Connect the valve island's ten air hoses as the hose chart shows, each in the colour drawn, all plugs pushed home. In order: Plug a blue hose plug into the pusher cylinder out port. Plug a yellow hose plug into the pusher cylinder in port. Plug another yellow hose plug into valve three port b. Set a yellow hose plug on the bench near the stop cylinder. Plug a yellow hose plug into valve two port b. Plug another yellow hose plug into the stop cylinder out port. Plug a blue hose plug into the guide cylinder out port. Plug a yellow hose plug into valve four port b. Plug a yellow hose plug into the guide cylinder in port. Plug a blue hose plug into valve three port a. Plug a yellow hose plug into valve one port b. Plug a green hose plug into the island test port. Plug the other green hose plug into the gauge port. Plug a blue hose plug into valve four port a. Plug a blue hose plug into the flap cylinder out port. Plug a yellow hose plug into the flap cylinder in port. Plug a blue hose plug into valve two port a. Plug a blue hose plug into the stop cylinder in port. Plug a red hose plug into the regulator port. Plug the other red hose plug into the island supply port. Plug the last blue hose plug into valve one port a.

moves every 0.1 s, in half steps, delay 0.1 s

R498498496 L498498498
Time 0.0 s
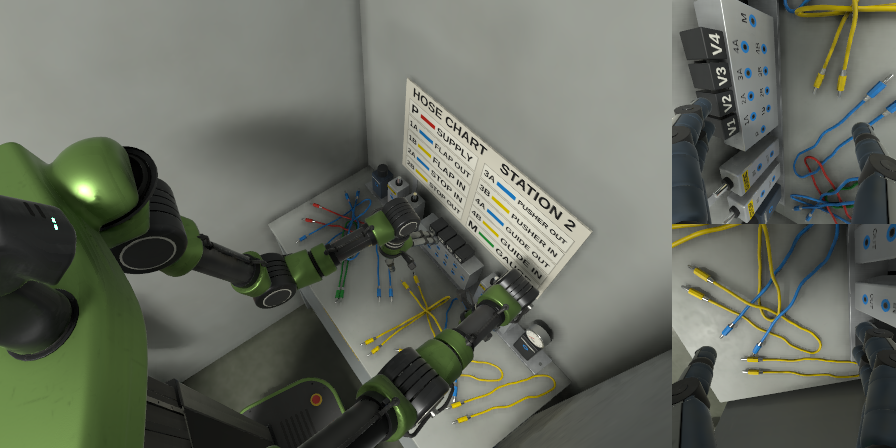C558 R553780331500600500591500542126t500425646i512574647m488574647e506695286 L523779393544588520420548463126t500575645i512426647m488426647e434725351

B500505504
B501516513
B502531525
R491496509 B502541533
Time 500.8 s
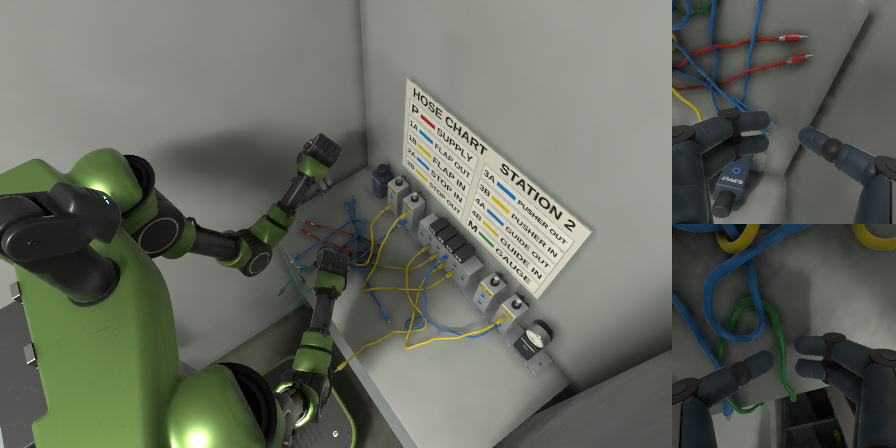C558 R461818394500600499532499405017t500483629i512517630m488517631e451754293 L453776455500600500426500567024t500521630i512480631m488480631e410751385

R500514498
hold
hold
hold
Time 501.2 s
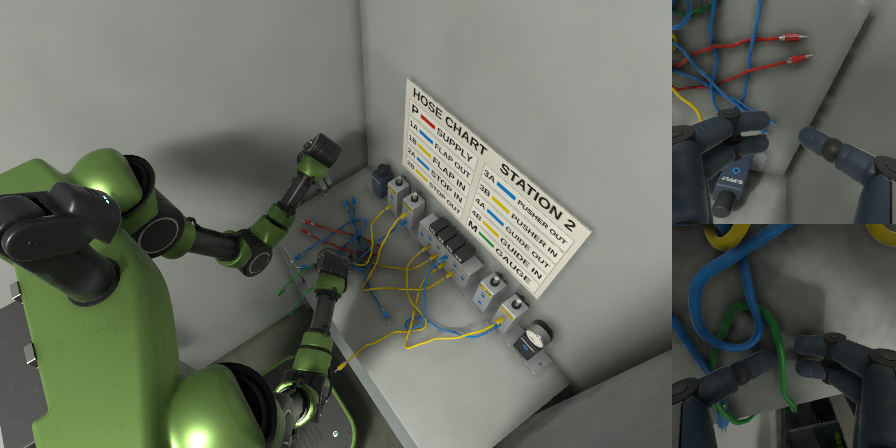C558 R461821394500600499532499405017t500483630i512517631m488517631e451754293 L453776455500600500426500567024t500521630i512480631m488480631e410751385

Rt500504500i500496500m500496500
Rt500505500i500495500m500495500
Rt500505500i500495500m500495500
Rt500505500i500495500m500495500
Rt500505500i500495500m500495500
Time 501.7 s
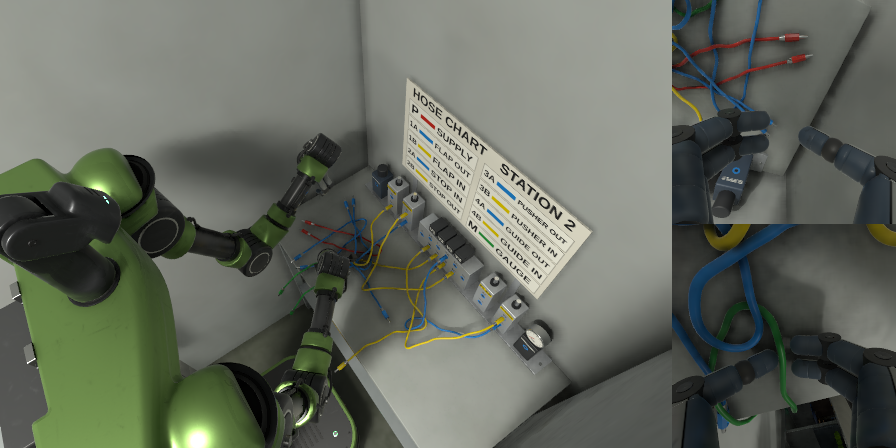C558 R461821394500600499532499405008t500487630i512513631m488513631e451754293 L453776455500600500426500567024t500521630i512480631m488480631e410751385

Rt500505500i500495500m500495500
Rt500505500i500495500m500494500
Rt500501499i500494499m500494499
Ri500493499m500498499
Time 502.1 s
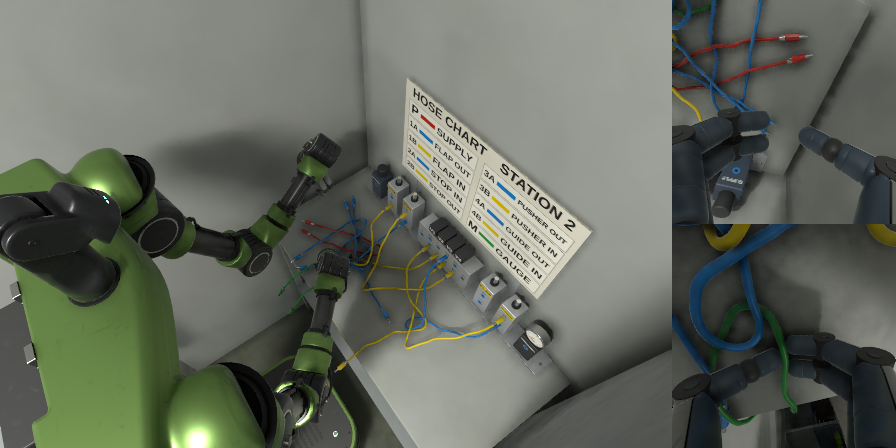C558 R461821394500600499532499405002t500490631i512510632m488509632e451754293 L453776455500600500426500567024t500521630i512480631m488480631e410751385

Rt500505497i500497498m500496498
Rt500509496i500496497m500495497
Rt500511494i500495496m500493496
Ri500494496
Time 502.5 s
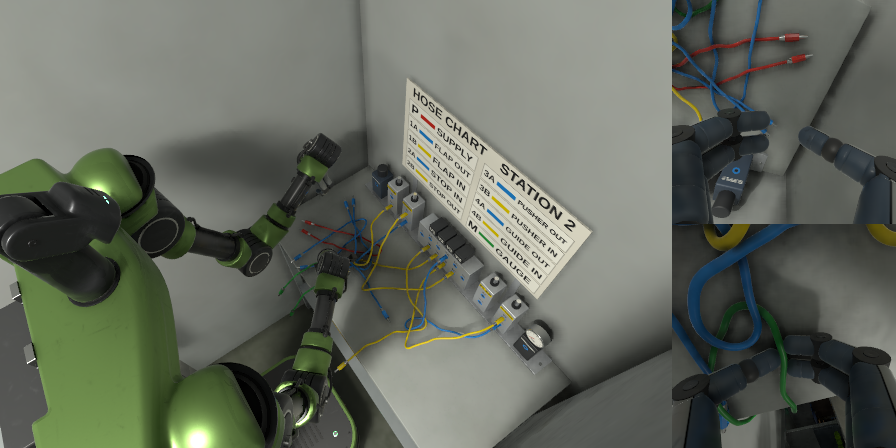C558 R461821394500600499532499405001t500490631i512508632m488508632e451754293 L453776455500600500426500567024t500521630i512480631m488480631e410751385

hold
hold
R500494496m500493496
R499488492
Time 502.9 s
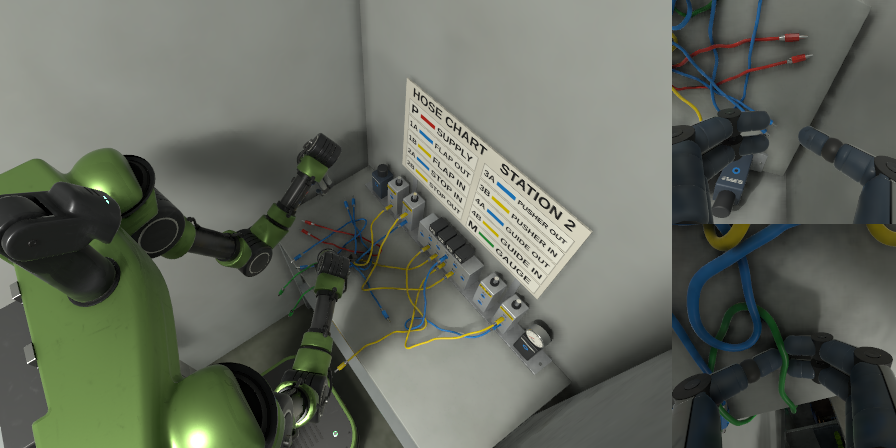C558 R461821394500600499532499405001t500490631i512508631m488508632e451754293 L453776455500600500426500567024t500521630i512480631m488480631e410751385

R499480488
R500476482
R501476478500496500500
R505478475500494500500
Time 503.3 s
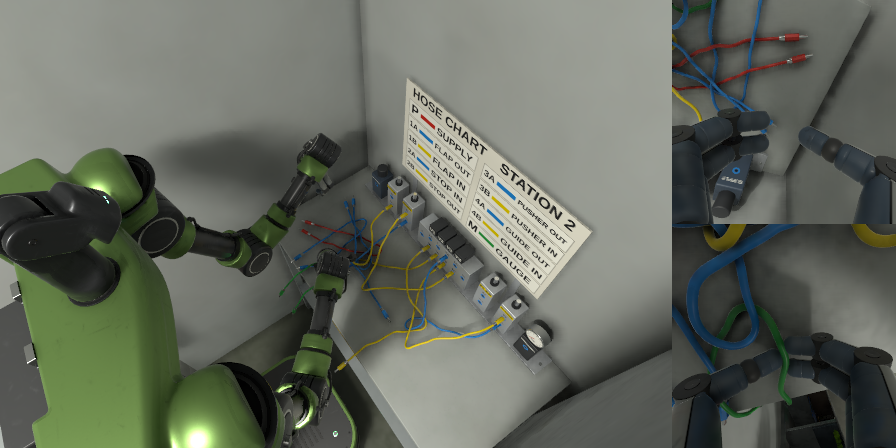C558 R461818392500600499532499405001t500491630i512508631m488508632e451755291 L453776455500600500426500567024t500521629i512480631m488480631e410751385

R507480475500490500500
R507482475500490500500
R505486475500490500500
R505488479500492500500
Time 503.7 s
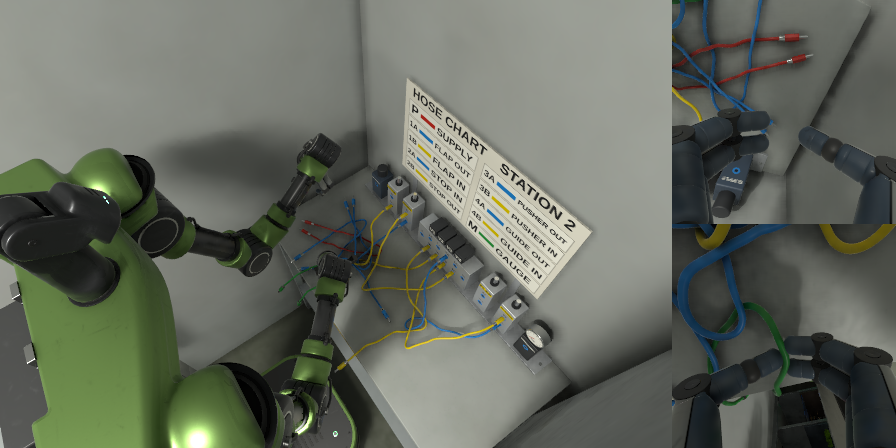C558 R462815388500600499537499407000t500491630i512508631m488508632e450756288 L453776455500600500426500567024t500521629i512480631m488480631e410751385

R506494481500492500500
R504494487
hold
hold
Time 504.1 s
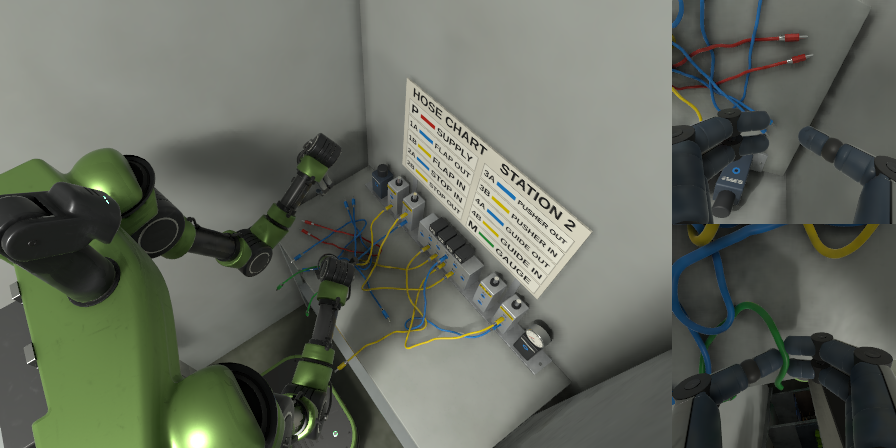C558 R463813385500600500541499409000t500491630i512508631m488508632e450756285 L453776455500600500426500567024t500521630i512480631m488480631e410751385

hold
hold
hold
hold
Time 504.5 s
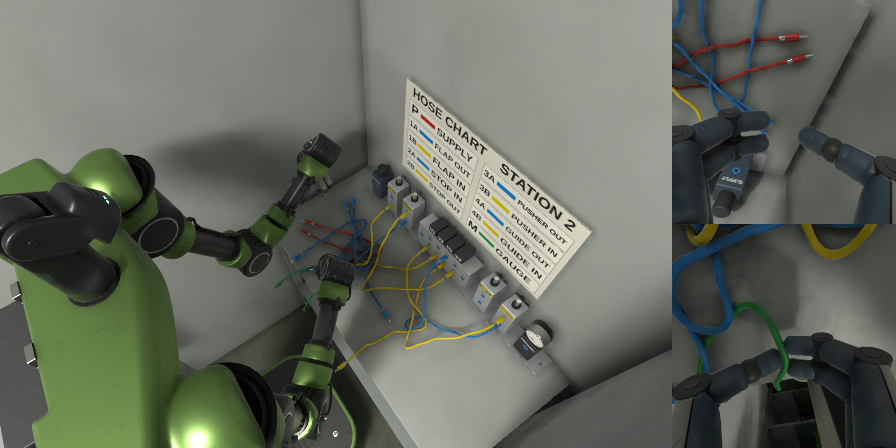C558 R463813385500600499542499409000t500491630i512508631m488508632e450756285 L453776455500600500426500567024t500521630i512480631m488480631e410751385

hold
hold
hold
hold
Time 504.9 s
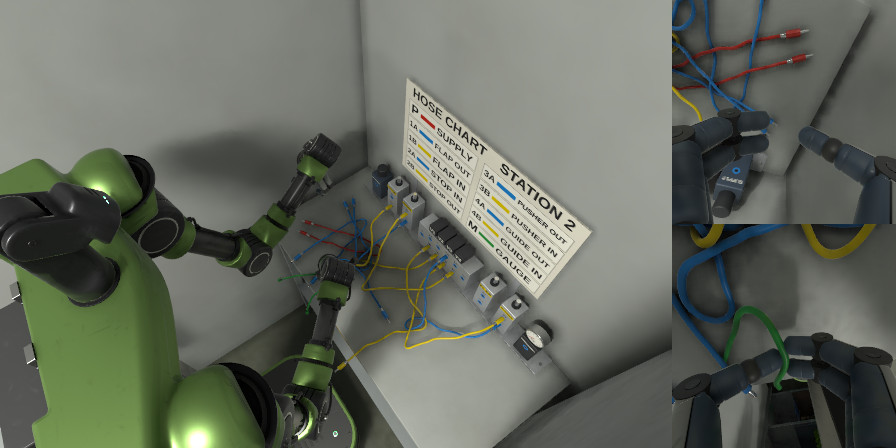C558 R463813385500600499542499409000t500491630i512508631m488508632e450756285 L453776455500600500426500567024t500521630i512480631m488480631e410751385

hold
hold
hold
hold
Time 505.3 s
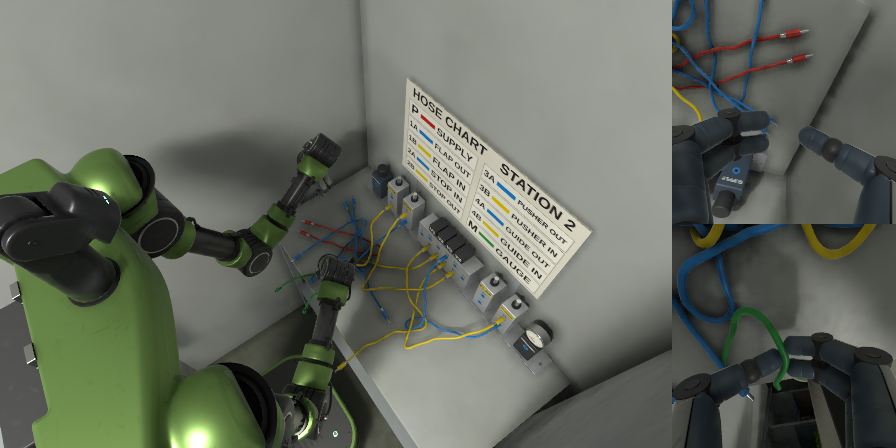C558 R463813385500600499542499409000t500491630i512508631m488508632e450756285 L453776455500600500426500567024t500521630i512480631m488480631e410751385

hold
hold
hold
R503494490500498500500
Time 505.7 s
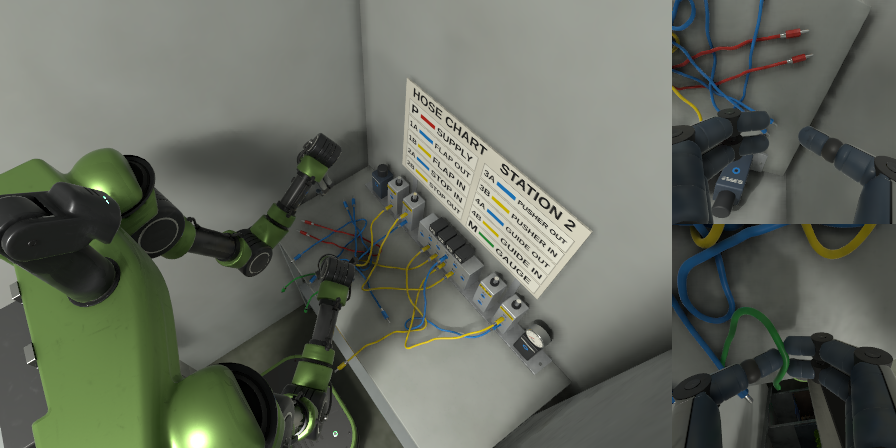C558 R463813385500600499542499409000t500491630i512508631m488508632e450756285 L453776455500600500426500567024t500521630i512480631m488480631e410751385

R506488481500496500500
R510480470500492500500
R513472462500490500500
R515468458500488500500
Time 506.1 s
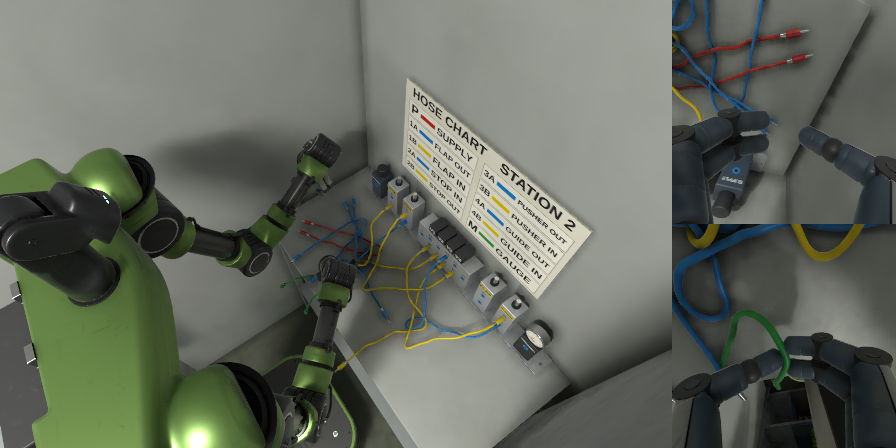C558 R464811383500600499544499410000t500491630i512508631m488508632e450757283 L453776455500600500426500567024t500521630i512480631m488480631e410751385

R517464458500488500500
R517462460500488500500
R519462459500488502500
R519460461498488500500
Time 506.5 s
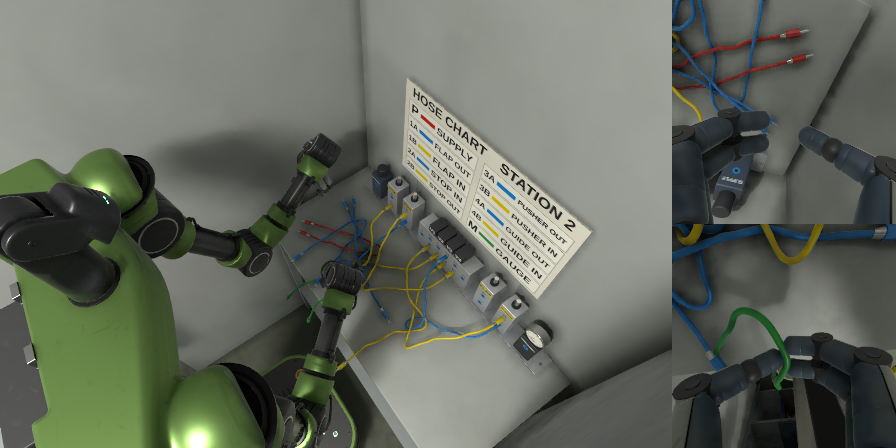C558 R467805375500600500550500414000t500491630i512508631m488508632e450758278 L453776455500600500426500567024t500521630i512480631m488480631e410751385

R522460463498488500500
R522458467500488500500
R522458467500488500500
R522456469500488500500
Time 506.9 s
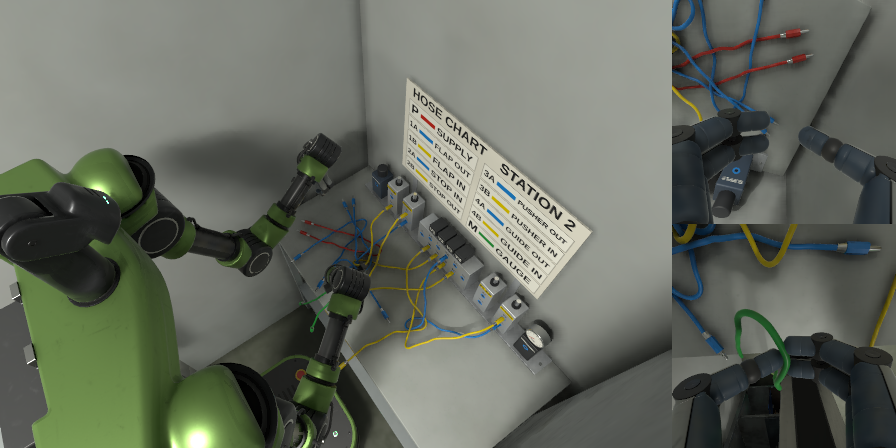C558 R471798369500600500557500418000t500491630i512508631m488508632e450758276 L453776455500600500426500567024t500521630i512480631m488480631e410751385

R522456469498488500500
R523456471498488500500
R523456473498488500500
R523454477500488500500
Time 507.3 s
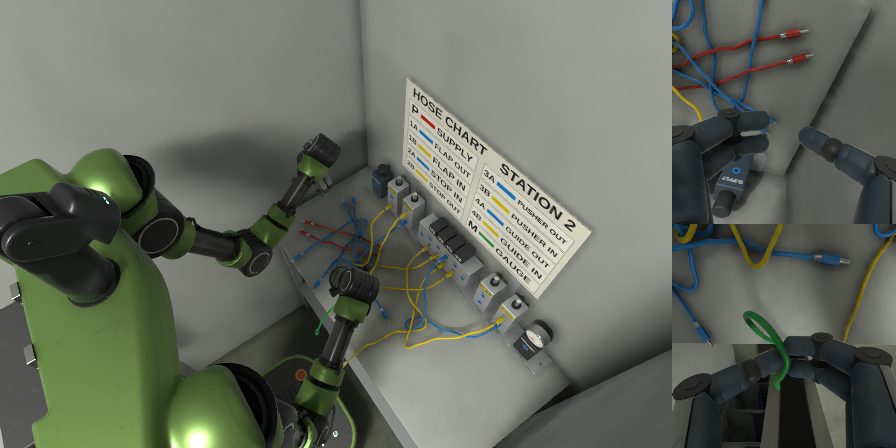C558 R475790364500600500563500422000t500491630i512508631m488508632e450758275 L453776455500600500426500567024t500521630i512480631m488480631e410751385

R524454479500490500500
R522460481500492500500
R516466486498492500500
R513474488498494500500
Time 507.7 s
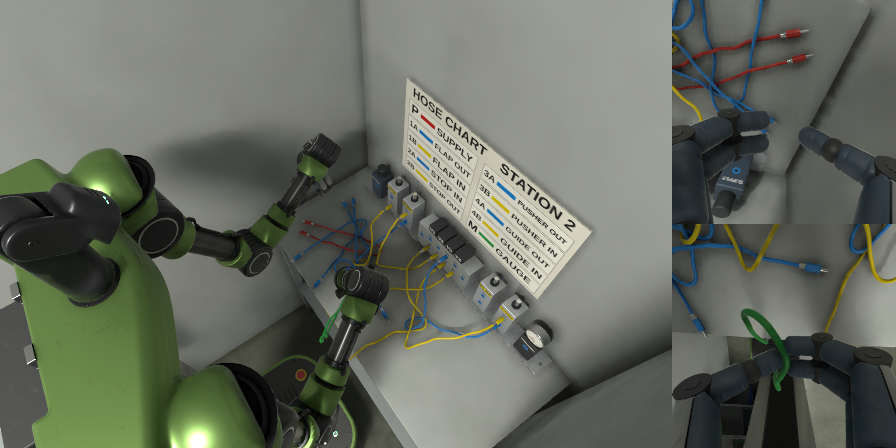C558 R480783360500600500568500426000t500491630i512508631m488508632e452758277 L453776455500600500426500567024t500521630i512480631m488480631e410751385

R509480493500496500500
R505488495500498500500
hold
hold
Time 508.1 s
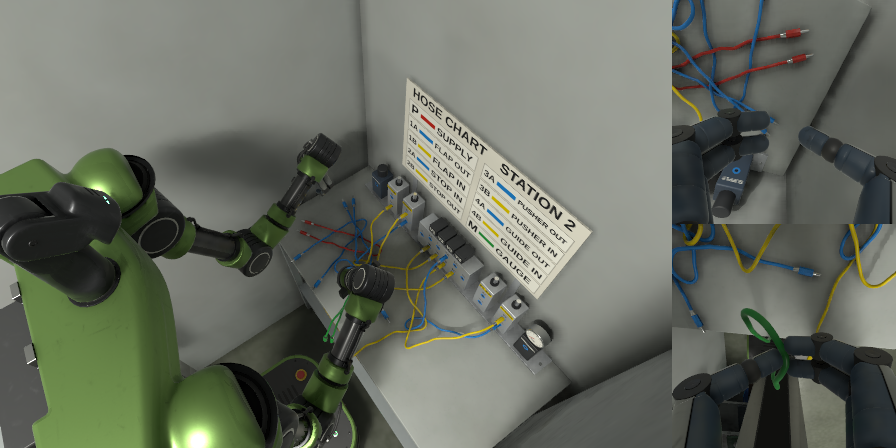C558 R482779359500600500570500429000t500491630i512508631m488508632e453757278 L453776455500600500426500567024t500521630i512480631m488480631e410751385

hold
hold
hold
hold
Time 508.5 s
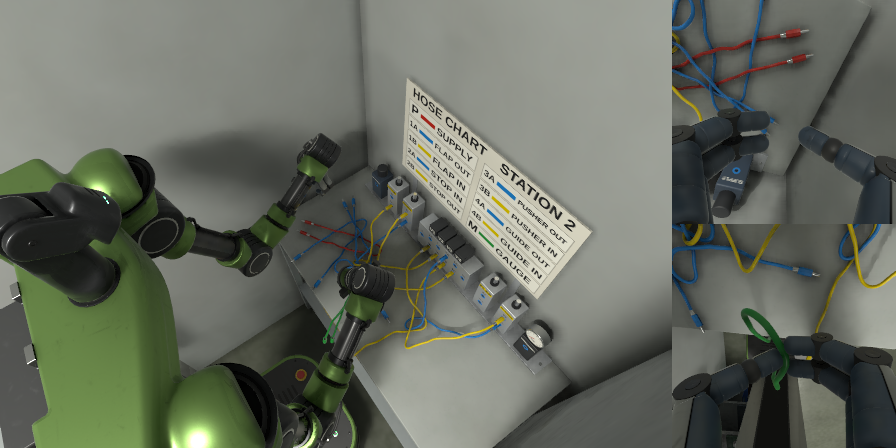C558 R482779359500600499570499429000t500491630i512508631m488508632e453757279 L453776455500600500426500567024t500521629i512480631m488480631e410751385

hold
hold
hold
hold
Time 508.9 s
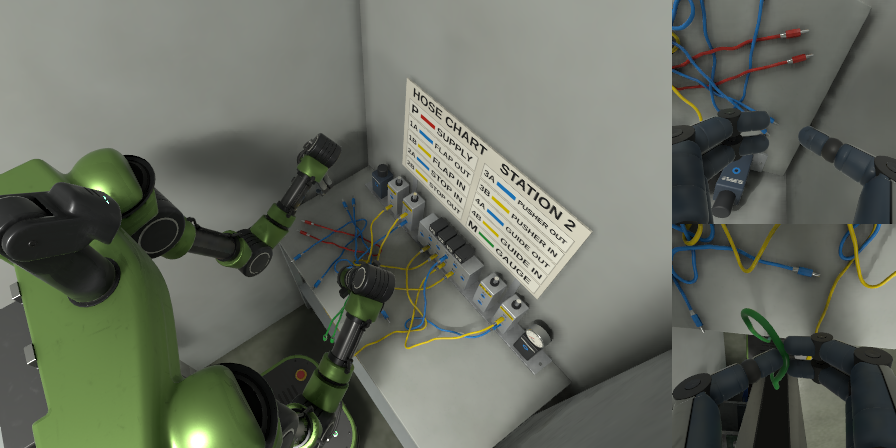C558 R482779359500600499570499429000t500491630i512508631m488508632e453757279 L453776455500600500426500567024t500521630i512480631m488480631e410751385

hold
hold
hold
hold
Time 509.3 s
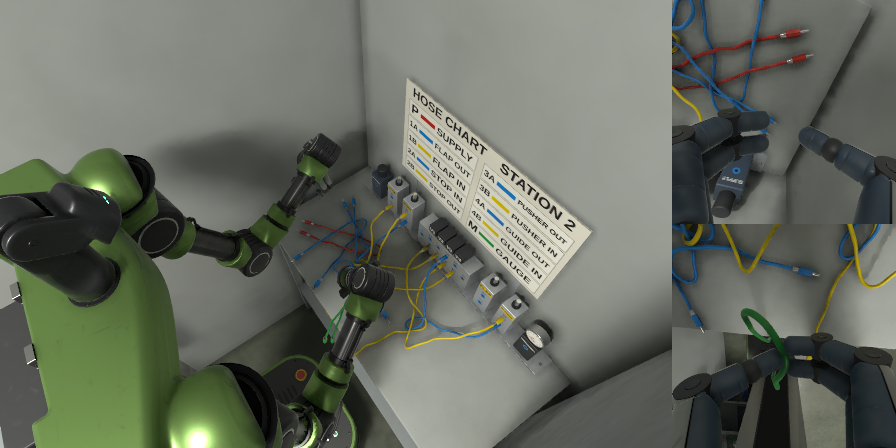C558 R482779359500600499570499429000t500491630i512508631m488508632e453757279 L453776455500600500426500567024t500521630i512480631m488480631e410751385

hold
hold
hold
hold
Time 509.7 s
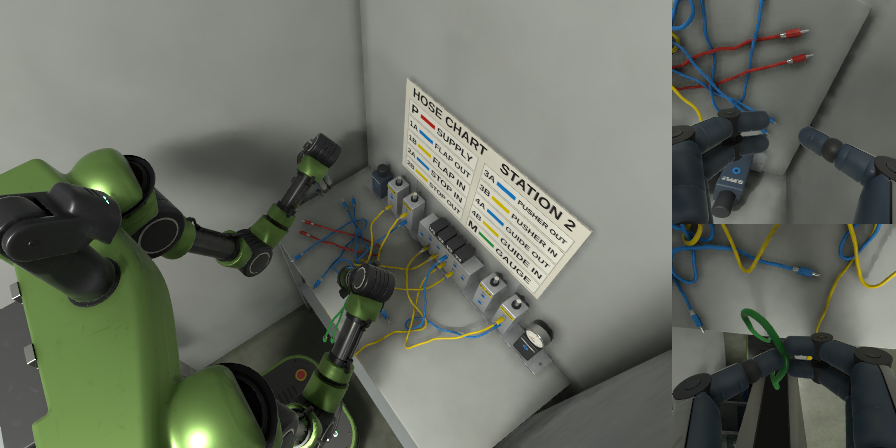C558 R482779359500600499570499429000t500491630i512508631m488508632e453757279 L453776455500600500426500567024t500521630i512480631m488480631e410751385

hold
hold
hold
hold
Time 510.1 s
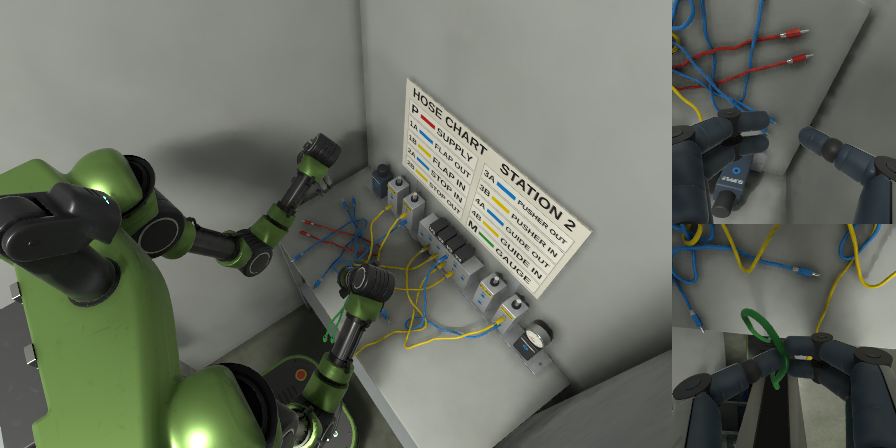C558 R482779359500600499570499429000t500491630i512508631m488508632e453757279 L453776455500600500426500567024t500521630i512480631m488480631e410751385

hold
hold
hold
R500494498503500496500
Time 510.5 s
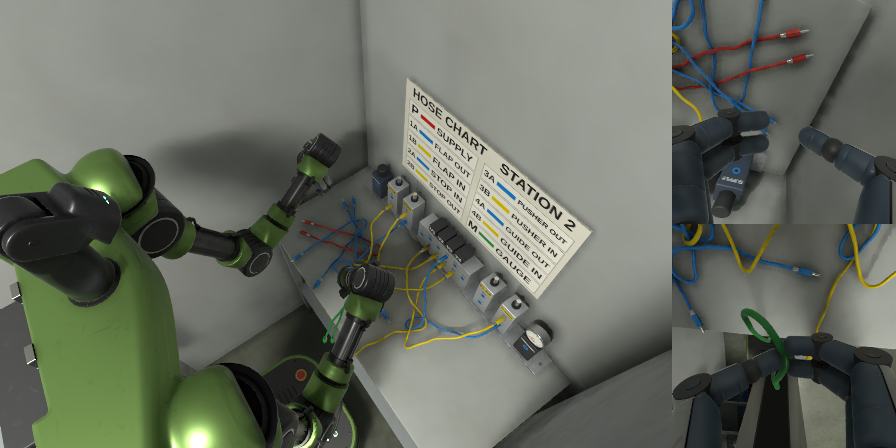C558 R482779359500600499570499429000t500491630i512508631m488508632e453757279 L453776455500600500426500567024t500521630i512480631m488480631e410751385

R502488498507498491500
R506478501512498482500
R511468505515498476500
R517454508517496474500
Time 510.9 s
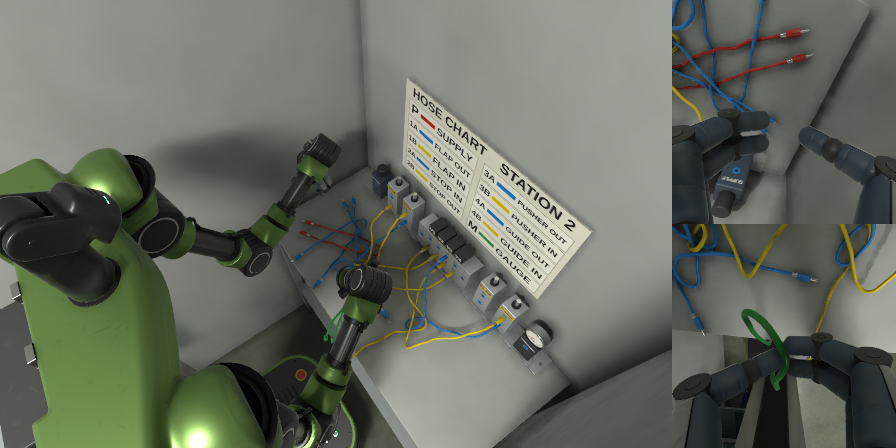C558 R483777359505600503571498429000t500491630i512508631m488508632e452758277 L453776455500600500426500567024t500521630i512480631m488480631e410751385

R521444509517494472500
R528438511517492472500
R527436509515490472500
R527438509514488470500
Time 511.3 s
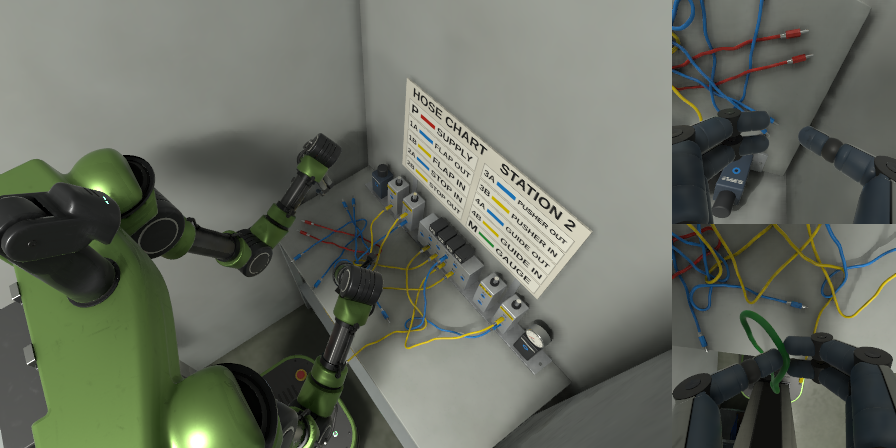C558 R487768361522597514572493431000t500491630i512508631m488508632e452758277 L453776455500600500426500567024t500521630i512480631m488480631e410751385

R525440509512486470500
R525440509512486470500
R527440509512486468500
R529444508510486468500
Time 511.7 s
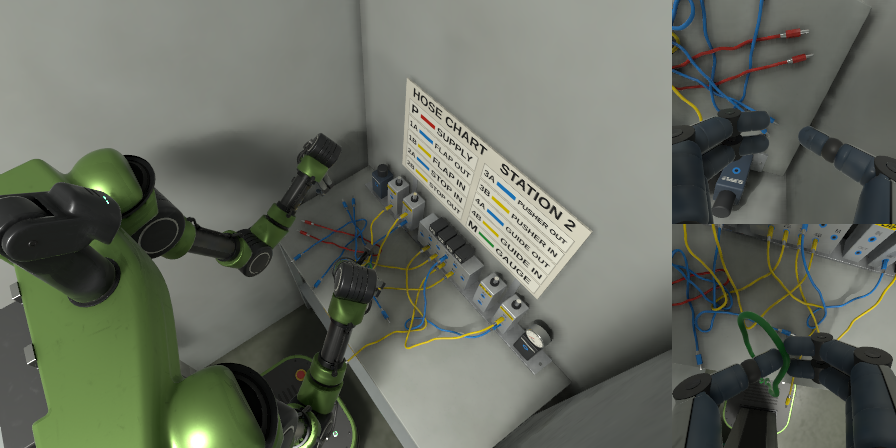C558 R492757364538589524576485436000t500491630i512508631m488508632e453757279 L453776455500600500426500567024t500521630i512480631m488480631e410751385

R529444506508486469500
R531444504506484469500
R534444500504484469500
R536446498502482469500
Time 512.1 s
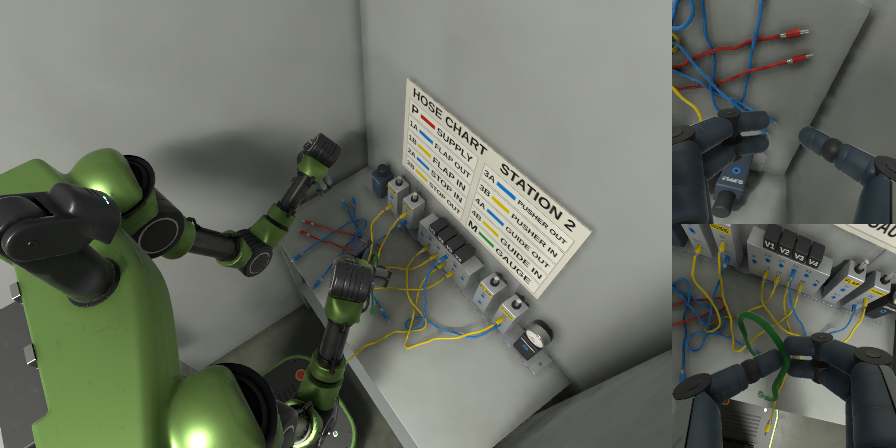C558 R498746365552579533577473442000t500491630i512508631m488508632e454757281 L453776455500600500426500567024t500521629i512480631m488480631e410751385

R536446496500482470500
R533450494498482468500
R533454494498484468500
R533458492496484468500
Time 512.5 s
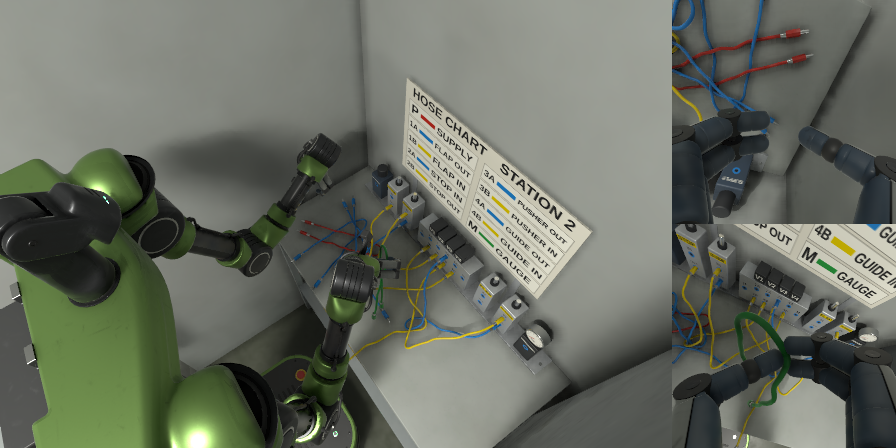C558 R505737365562568540577459451000t500491630i512508631m488508632e456756285 L453776455500600500426500567024t500521630i512480631m488480631e410751385

R533462490496486468500
R533466488494486468500
R531472486494486468500
R532478484492486469500
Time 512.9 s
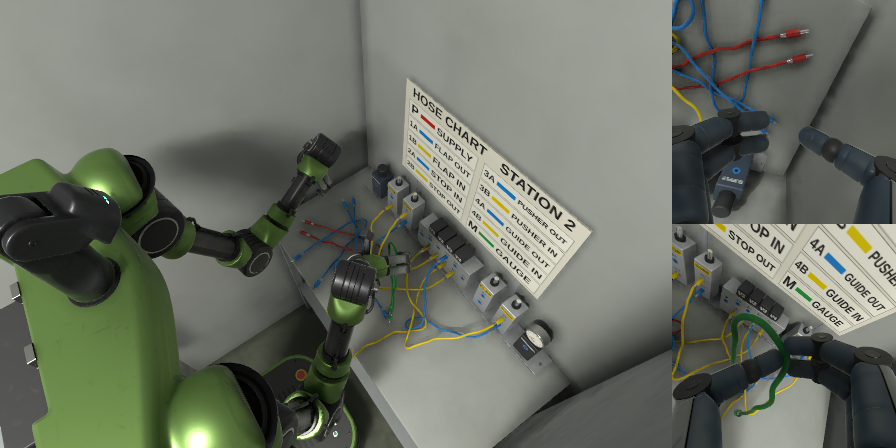C558 R512729364570556545571443460000t500491630i512508631m488508632e458756286 L453776455500600500426500567024t500521629i512480631m488480631e410751385

R534484482490486469500
R536486479490488469500
R537486475488488469500
R539486473486488469500
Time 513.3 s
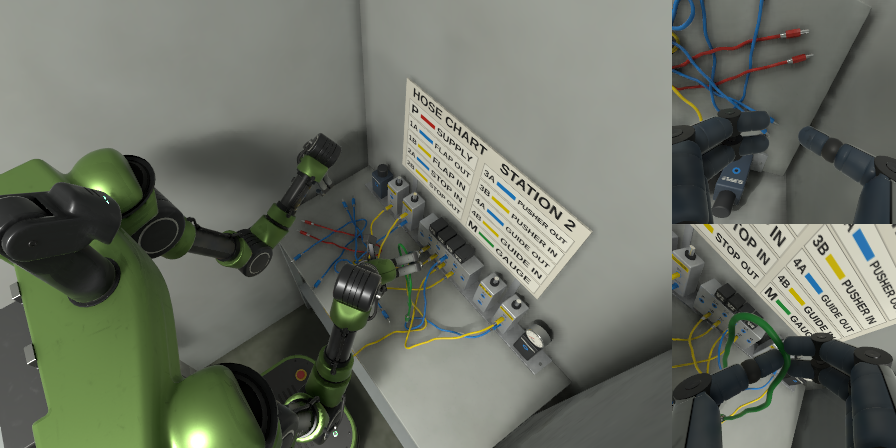C558 R518726362576544548562428469000t500491630i512508631m488508632e458756284 L453776455500600500426500567024t500521629i512480631m488480631e410751385

R540488469484488470500
R540490467482488470500
R542492465480490472500
R542492463480490472500
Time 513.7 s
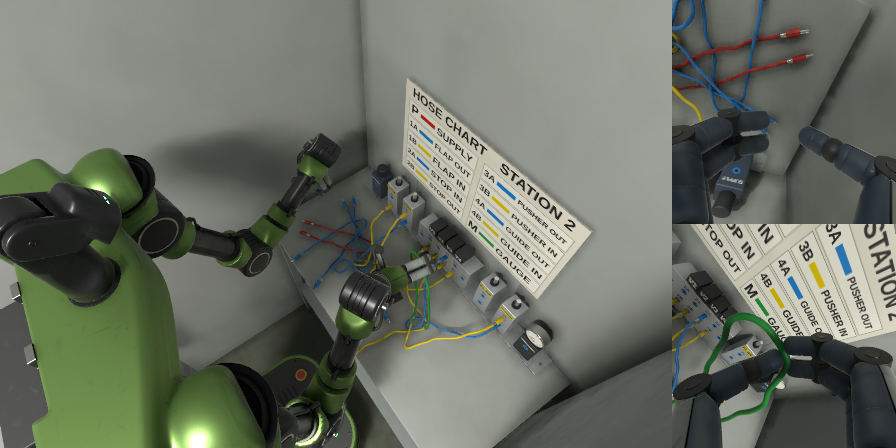C558 R526724357579534551549415482000t500491630i512508631m488508632e458756282 L453776455500600500426500567024t500521630i512480631m488480631e410751385

R544492462479490474500
R543492458477490475500
R545492458475492475500
R543494456475492477500
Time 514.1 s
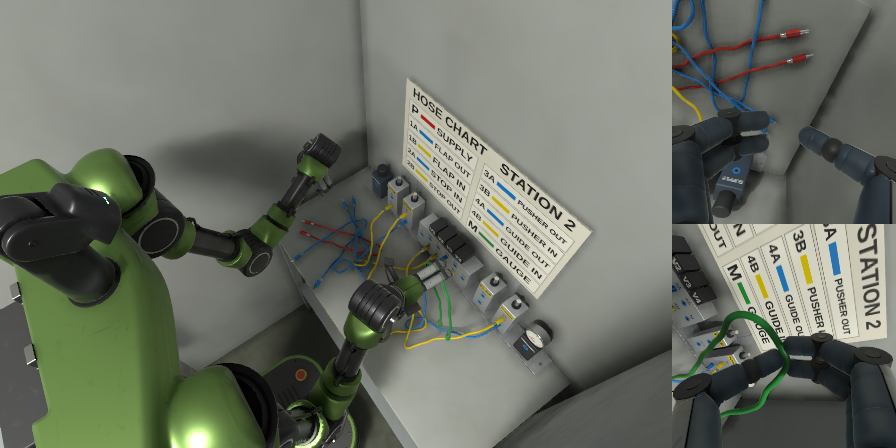C558 R534722350581528552535406496000t500491630i512508631m488508632e458757280 L453776455500600500426500567024t500521630i512480631m488480631e410751385

R543496456473492479500
R541496457473492479500
R539496457471492481500
R539498457471492481500
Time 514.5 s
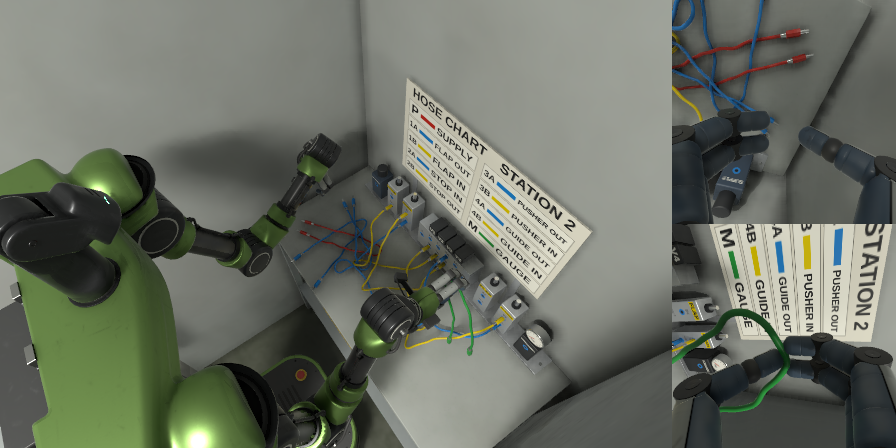C558 R542721343581525553521403514000t500491630i512508631m488508632e460757279 L453776455500600500426500567024t500521629i512480631m488480631e410751385

R539500459470492484500
R539502459468492486500
R539500457468492488500
R539502457468492488500
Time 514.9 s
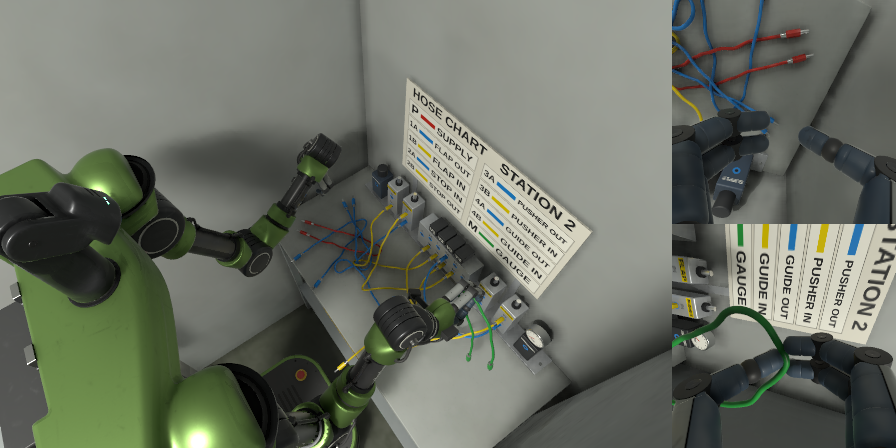C558 R549721335581527552510406533000t500491630i512508631m488507631e462756279 L453776455500600500426500567024t500521629i512480631m488480631e410751385

R537502457468490490500
R535500457467490492500
R535500457467490494500
R533502458467490494500
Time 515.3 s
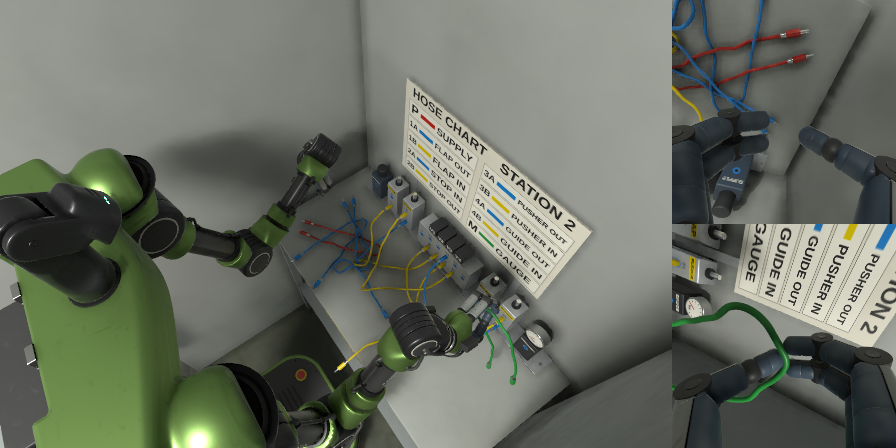C558 R556722328579532552501414552000t500491630i512508631m488507631e466755279 L453776455500600500426500567024t500521630i512480631m488480631e410751385

R533502458467490496500
R528502462469490498500
R522502467476492499500
R517502476482494498500
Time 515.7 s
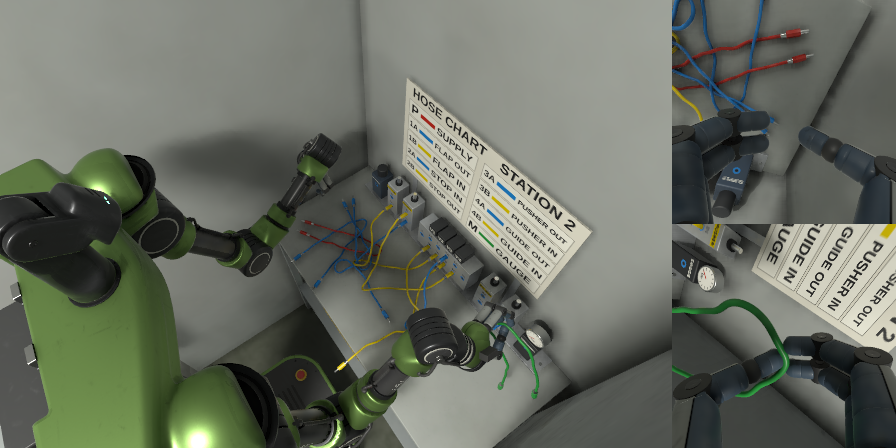C558 R562723321577541550495427568000t500491630i512508631m488507631e471754279 L453776455500600500426500567024t500521630i512480631m488480631e410751385

R510502483488496498500
R505500489
hold
hold
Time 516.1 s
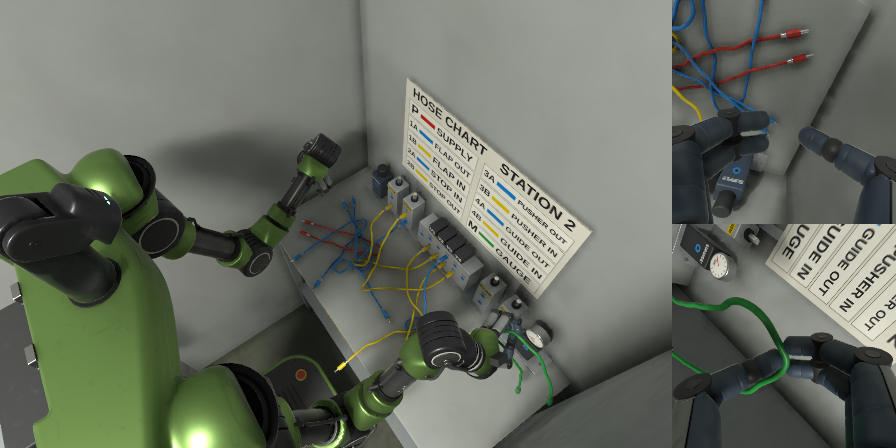C558 R565724317575545548492433574000t500491630i512508631m488507631e473754279 L453776455500600500426500567024t500521630i512480631m488480631e410751385

hold
hold
R498500498
hold
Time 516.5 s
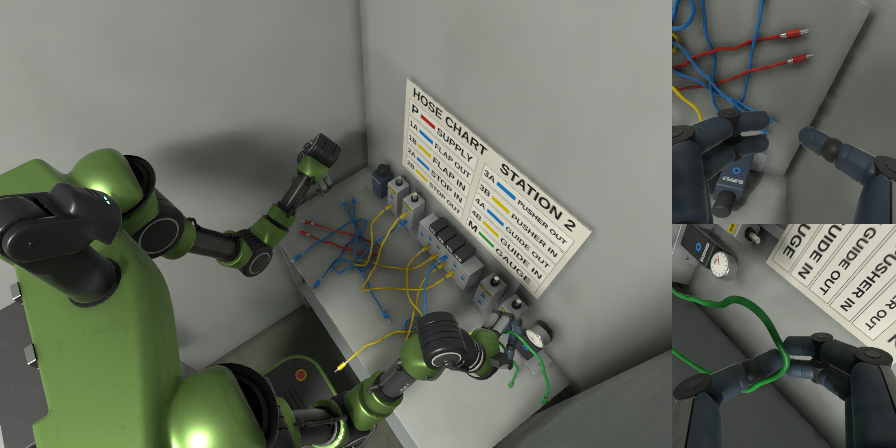C558 R565723317575545548492433574000t500491630i512508631m488507631e473754279 L453776455500600500426500567024t500521630i512480631m488480631e410751385

hold
R498498498498498500500
hold
hold
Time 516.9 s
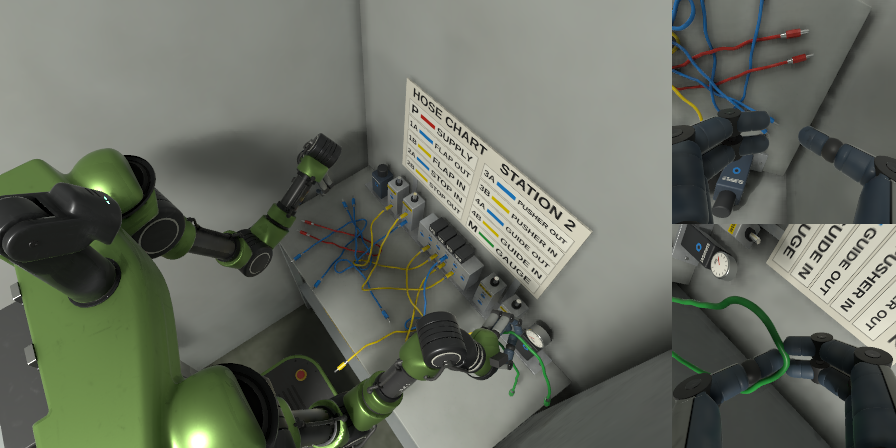C558 R565724317575545548492434574000t500491630i512508631m488507631e473754279 L453776455500600500426500567024t500521630i512480631m488480631e410751385

hold
hold
hold
hold
